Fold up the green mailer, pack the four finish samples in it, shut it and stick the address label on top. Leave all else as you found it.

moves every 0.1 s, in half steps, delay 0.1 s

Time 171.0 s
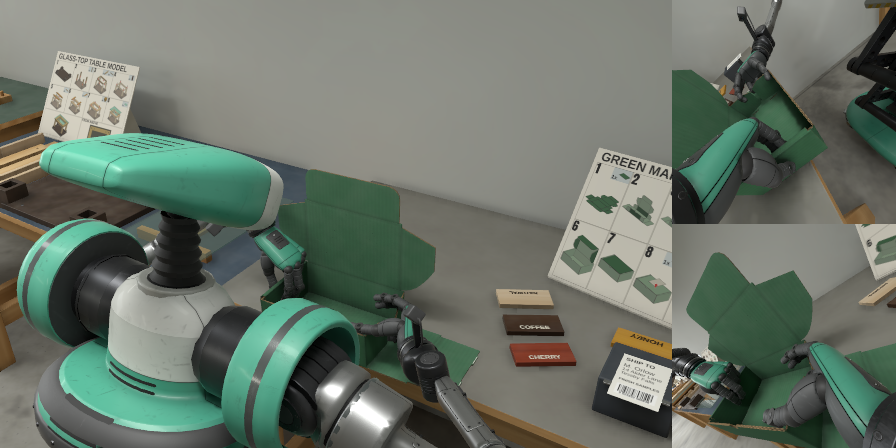C528 R515688502421522558558496581074t517504625i524593625m507593625r490541565l478539558e554667374 L473697532499600500419500558003t517462625i522443625m506444624r489456555l478459551e385685526

hold
R507486493500498500500
R518470487499498494500t498501499i500497500m499497500
R530464479501494482500t499508500i500494501m500494500r500500499
R539468476501490470500t500517500i499491501m500491500r500500497l501501498
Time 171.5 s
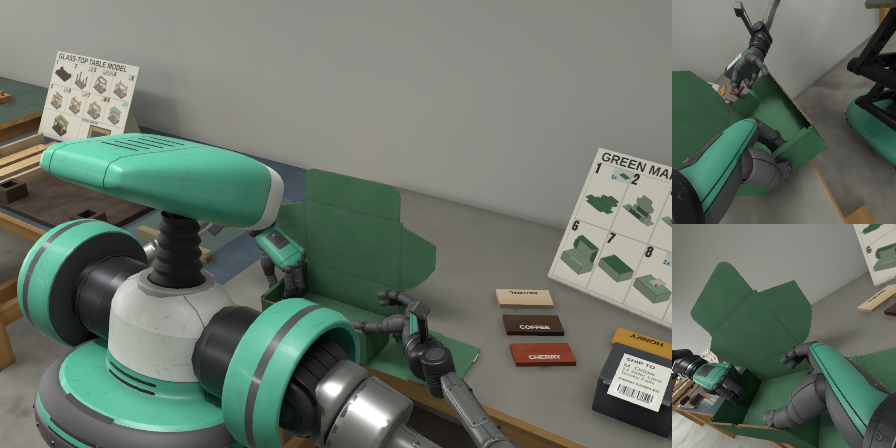C528 R519684500422527556556492582070t515505625i524590625m506591625r490541565l478539558e554661371 L473697532499600499419500558003t517462625i522443625m506444624r489456555l478459551e385685526

R541472474500486464500t500500499i500498500m500498500r500499501l501500502
R543478475500482453500t500494499r500500502l500500502e495470481
R547486471501480447500l500500502e487496480
R554492469502480440500t500499500i500498500m500498500 Lt502466482m499512493
R561490462502476429500 L498502498
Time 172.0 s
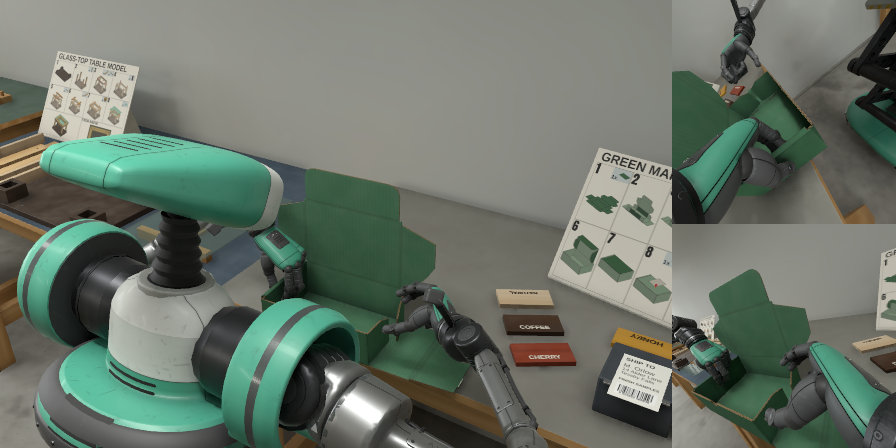C528 R531681492432559545535472589067t515506624i524588625m506588625r491541566l479539559e552655365 L473697532499600499419500558003t517462624i522443625m505444624r489456555l478459551e385685526

R567494454503474421500t500504500i500497500m500497500
R566504448507476420500t500506500i500498500m500498500 L496502497
R558518445515478425500t500501500i500500499m500499500 L497502495
R547530439523482437500t500504500i500498500m500498500e433574462 L497502495
R534532441527484450500t500514499i500493500m500493499r500500498l500500498 L497502495
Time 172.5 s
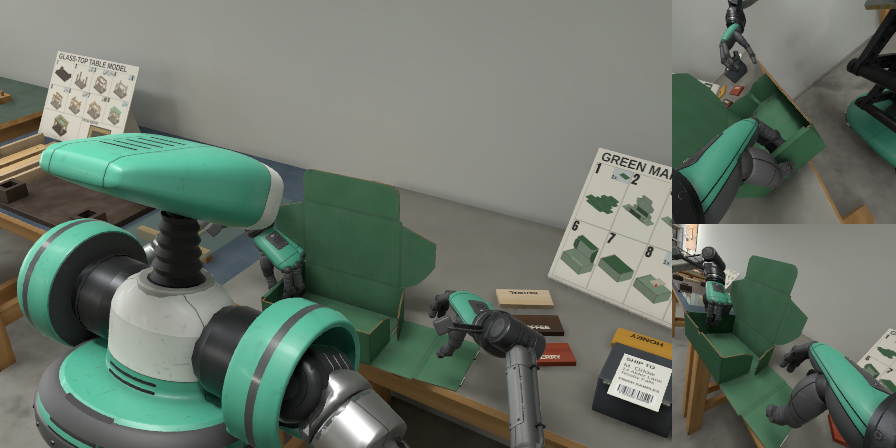C528 R548685478474587543493454589059t515510624i524585625m506585625r491541566l479539559e541669358 L473697531500600499418500558003t517462624i522443625m504445623r489457555l478459551e384685526

R520528453524490466500t500501500i500499500m501500500r499500500l500499500
R507518469517494481500t500497500m500501500l500500501
R500510486i500503500m500502501
R498504498502498498500r500500501
hold
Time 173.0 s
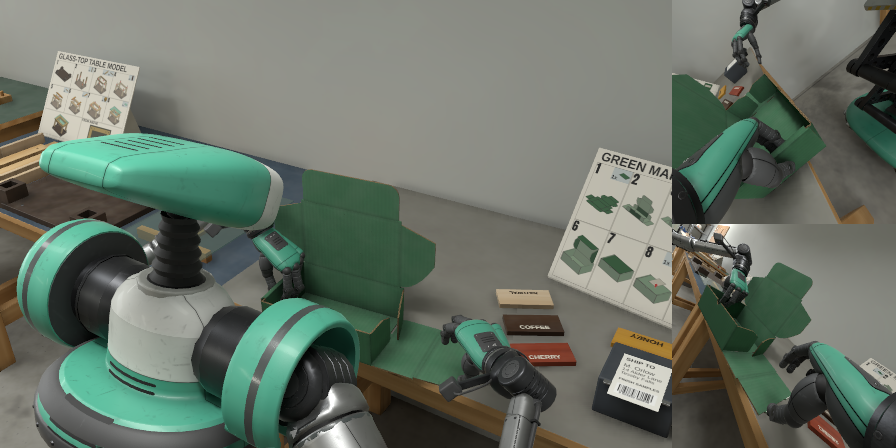C528 R551689471487584553481446582057t515511624i524583625m506583625r490541566l478539560e529679354 L472697531499600499418500558003t517462624i522443625m504445623r489457555l478459551e384685526

Rt500499500
hold
R500498500
R498498500 Lt502467483i498517493
R498498500
R498498500
hold
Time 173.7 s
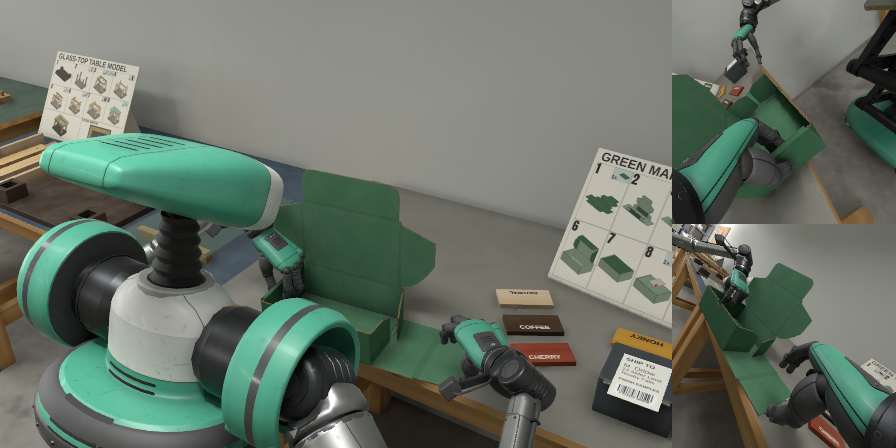C528 R551689471487584552480446582057t515511624i524583625m506583625r490541566l478539560e529679354 L472697531499600499418500558003t517462624i521443625m504445623r489457555l478459551e384685526

hold
R499506518494498497500
R498514538490498496500 Lt500472487i500513494m502509495
R498520560485496495500 Lt499477491i500511496m502507497
R498524573481494495500e599410549 Lt499480492i500510496m501505497
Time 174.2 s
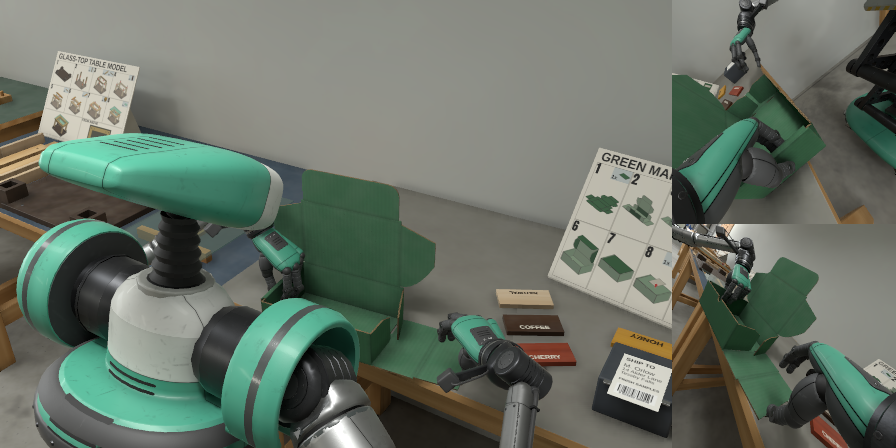C528 R551692478487588547478452585057t515511624i524583625m506583626r490541566l478539560e539673358 L472697531499600499418500558004t517462625i523443625m506444623r489457555l478459551e384685526

R499524567481496495500 Lt498482493i499508497m500504498
R497520552485496495500 Lt498484494m499503499
R499516542489498496500 Lt498485494m500503499
R503518541489498496500e548346575 Lt498486495i499507497m500502499e498500500
R505526541489500496500e536368587 Lt498487496
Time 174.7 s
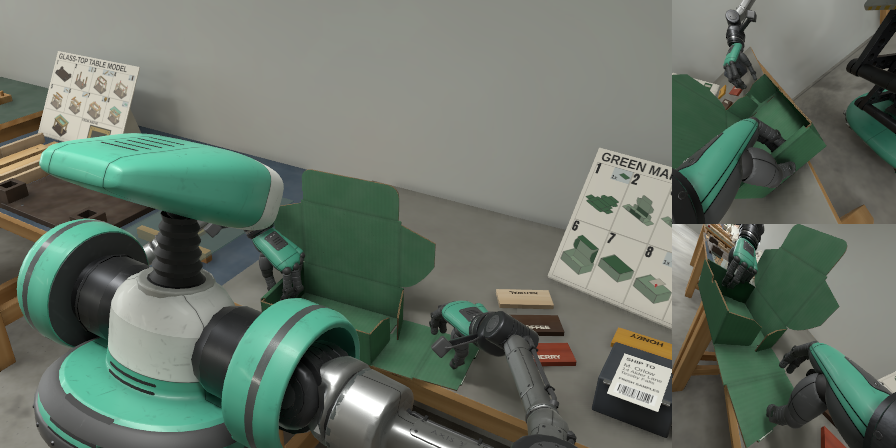C528 R551697490489594533473465590057t515511624i524583625m506583626r490541566l478539560e558640373 L472697531499600499418500558005t517463625i523442625m506444624r489457555l478459551e384685526

R496534538490498496500e524426577 Li500507498
R495530517e511478542 Lt498487496
R492522497
R488518478
R485516471
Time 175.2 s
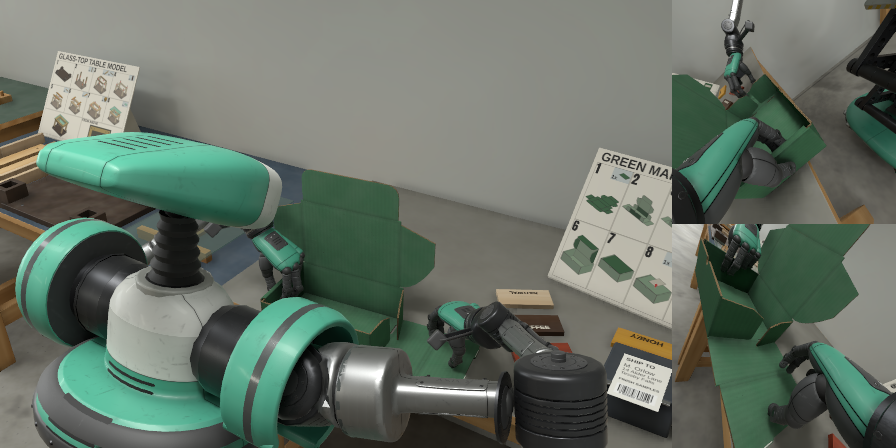C528 R550702494491595529471470591052t511516623i524583625m506583626r490541566l478539560e561631382 L472697531500600499418500558005t517463625i524442625m506443624r489457555l478459551e384684526

R481512468t504494501
R479508468t506490502e486522461
R481498470t507489502e486520461 Le500498500
R486490473502500502500t506488501e484510465 Le498500502
R494488475506500503500t504490500e483496469 L500504502
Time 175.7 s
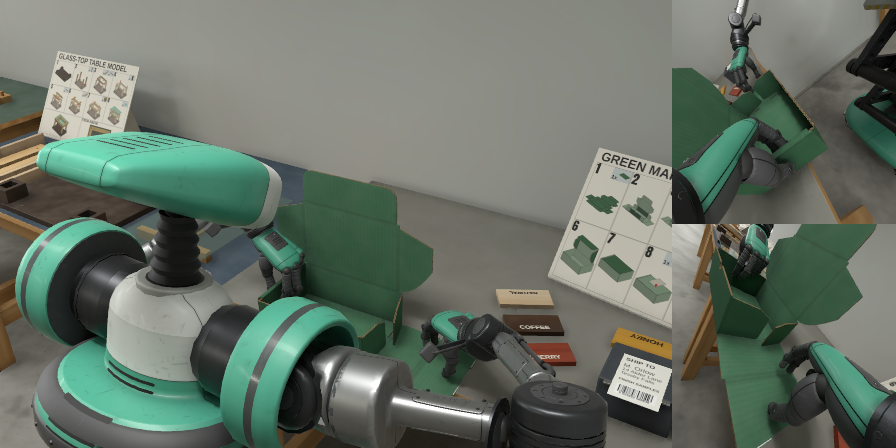C528 R546701486491595529472470591058t517510625i524583625m506583626r490541566l478539560e557634373 L472697531499600499419500558005t517464625i524443625m507444624r489456556l478459551e384684526

R498486473510502504500e479484466 Lt500487495i498505498m500502499
R501486472510504504500t499501500e479478470
R505488472508504503500t497505500
R505490470508504503500
R504492464511506504500
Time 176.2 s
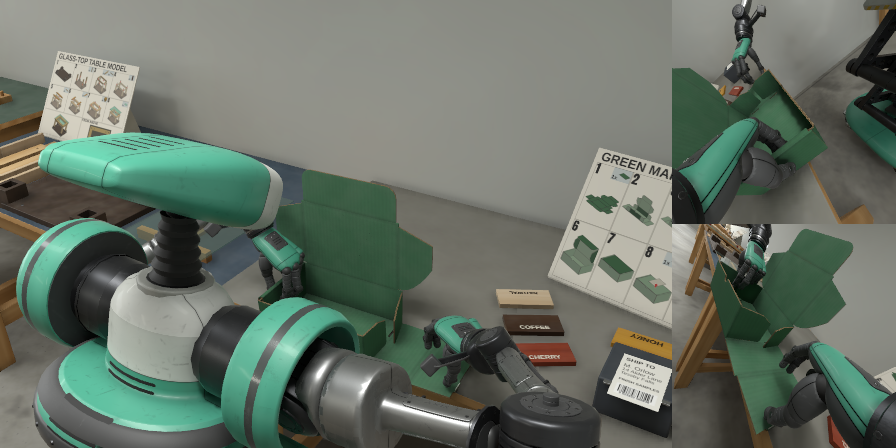C528 R547698479490592537475462589059t516509625i524583625m506583626r490541566l478539560e552629365 L472697531499600499419500558005t517464625i523443625m507444624r489456555l478459551e383684526

R504492462513506504500t499502500
R507494461513506504500
R507496461511506504500
R504494462511504504500
R504494462513504504500
